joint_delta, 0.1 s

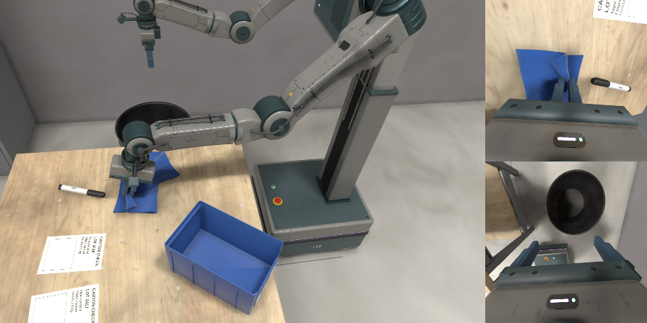R joints 45 0 64 0 -109 0, 724 -241 901, 0 0 -100, 0 -100 0, 110. L joints 47 11 45 8 -78 76, 795 372 831, 26 2 -97, 96 -10 25, 8. Torso joints 792. Camera 647 1048 1660, -17 -67 -73, -98 17 8

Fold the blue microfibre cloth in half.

R500500499500500500500 L511497474496517498519
